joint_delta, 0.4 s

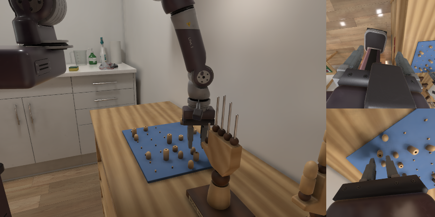R joints 88 59 28 75 0 19 -84, 72 -606 66, 0 1 -100, 8 100 1, 30. L joints -39 19 29 99 0 32 39, 347 -48 276, 0 0 -100, 0 -100 0, 94. Torso joints 836. Base. Camera -555 -450 394, 95 -7 -31, -8 -100 0

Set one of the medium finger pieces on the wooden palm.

R506561496454500488494500 B500500500
